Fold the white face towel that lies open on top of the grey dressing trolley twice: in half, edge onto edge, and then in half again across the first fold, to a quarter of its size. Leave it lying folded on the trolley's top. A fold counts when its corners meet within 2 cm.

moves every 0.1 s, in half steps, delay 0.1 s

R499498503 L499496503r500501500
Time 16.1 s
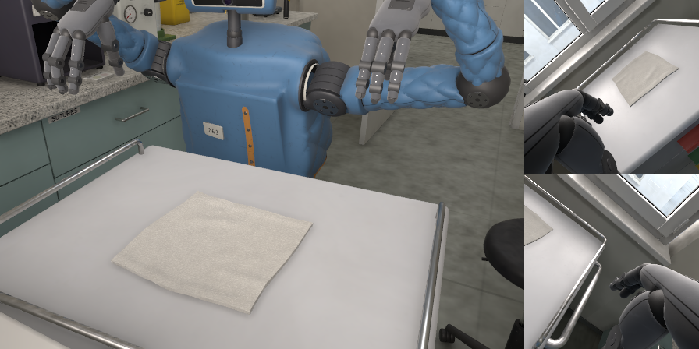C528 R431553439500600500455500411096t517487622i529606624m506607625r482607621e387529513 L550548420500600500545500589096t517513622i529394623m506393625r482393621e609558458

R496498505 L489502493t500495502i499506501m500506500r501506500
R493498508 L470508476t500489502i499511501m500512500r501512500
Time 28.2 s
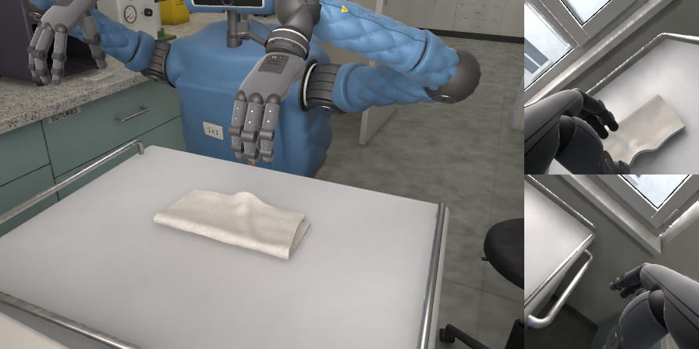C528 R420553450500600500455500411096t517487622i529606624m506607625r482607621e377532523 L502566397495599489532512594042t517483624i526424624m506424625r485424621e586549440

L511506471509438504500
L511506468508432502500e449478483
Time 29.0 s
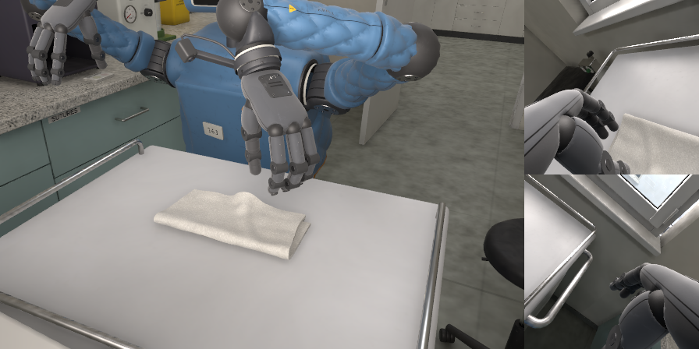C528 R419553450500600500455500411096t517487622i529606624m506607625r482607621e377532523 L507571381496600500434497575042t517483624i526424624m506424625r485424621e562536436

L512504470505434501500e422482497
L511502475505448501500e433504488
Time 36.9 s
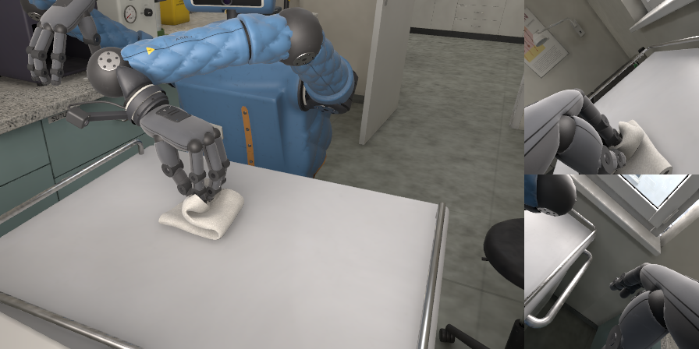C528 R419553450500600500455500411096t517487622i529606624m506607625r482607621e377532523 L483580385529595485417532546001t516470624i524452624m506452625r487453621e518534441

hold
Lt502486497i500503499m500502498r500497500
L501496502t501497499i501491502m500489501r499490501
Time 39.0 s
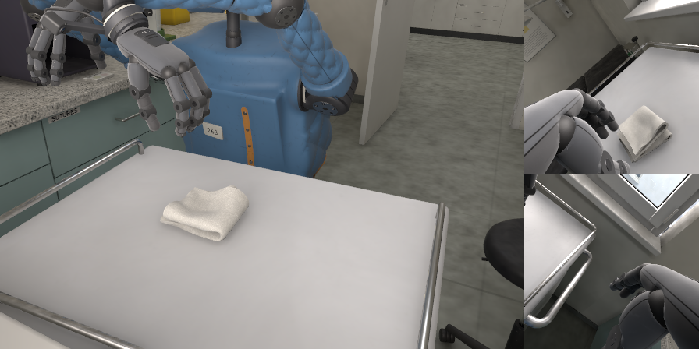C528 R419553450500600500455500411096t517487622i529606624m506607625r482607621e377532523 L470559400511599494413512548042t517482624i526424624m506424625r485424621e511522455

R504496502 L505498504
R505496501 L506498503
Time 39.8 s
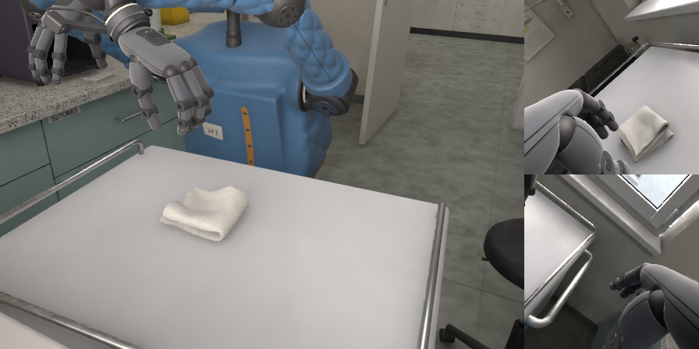C528 R420553450500600500455500411096t517487622i529606624m506607625r482607621e377532523 L471559400511599494413512548042t517482624i526424624m506424625r485424621e511521455

hold
hold
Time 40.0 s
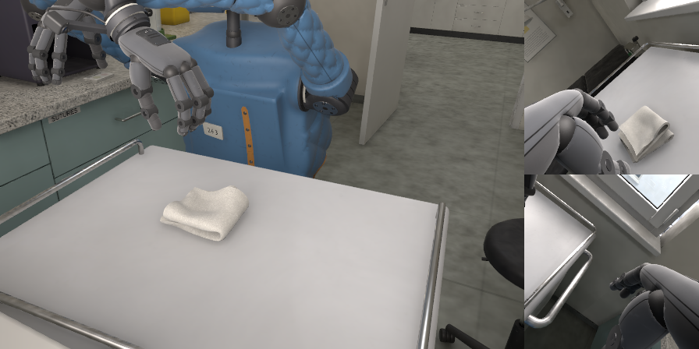C528 R420553450500600500455500411096t517487622i529606624m506607625r482607621e377532523 L471559401511599494413512548042t517482624i526424624m506424625r485424621e511521455

hold
hold
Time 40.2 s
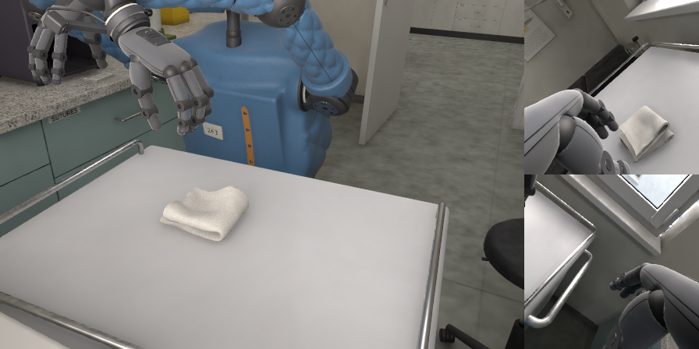C528 R420553450500600500455500411096t517487622i529606624m506607625r482607621e377532523 L471559401511599494413512548042t517482624i526424624m506424625r485424621e511521455

done
